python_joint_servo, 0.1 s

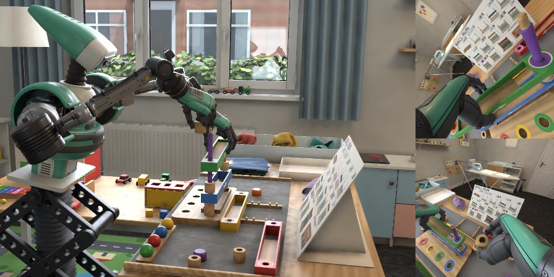R joints 89 70 -50 107 101 -71 38, 515 -220 334, -8 52 -85, 99 17 1, 15, tips 15 25 124, 15 64 125, 7 45 63, -10 43 56, -22 42 51. L joints 116 33 -95 108 67 -86 69, 529 55 210, -3 19 -98, -100 5 4, 52, tips 15 -14 125, 24 -81 125, 6 -81 125, -10 -43 56, -22 -42 51. Torso joints 190. Base. Camera 731 -1541 549, -14 97 -19, 99 15 1
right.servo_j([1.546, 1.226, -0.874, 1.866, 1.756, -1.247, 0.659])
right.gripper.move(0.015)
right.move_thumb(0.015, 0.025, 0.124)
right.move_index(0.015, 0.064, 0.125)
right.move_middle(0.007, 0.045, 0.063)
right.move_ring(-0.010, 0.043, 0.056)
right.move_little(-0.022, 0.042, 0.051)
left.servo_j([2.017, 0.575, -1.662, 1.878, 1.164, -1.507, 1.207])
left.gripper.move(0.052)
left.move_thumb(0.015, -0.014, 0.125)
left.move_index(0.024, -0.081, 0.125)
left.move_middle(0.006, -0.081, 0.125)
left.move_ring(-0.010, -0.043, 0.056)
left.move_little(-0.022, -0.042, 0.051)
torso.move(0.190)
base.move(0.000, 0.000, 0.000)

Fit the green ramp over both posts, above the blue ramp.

right.gripper.move(0.000)
right.move_thumb(0.015, 0.037, 0.122)
right.move_index(0.017, 0.053, 0.121)
right.move_little(-0.021, 0.042, 0.051)
left.gripper.move(0.069)
left.move_thumb(0.015, -0.005, 0.125)
left.move_index(0.024, -0.088, 0.125)
left.move_middle(0.006, -0.089, 0.125)
left.move_ring(-0.010, -0.040, 0.060)
left.move_little(-0.021, -0.040, 0.056)
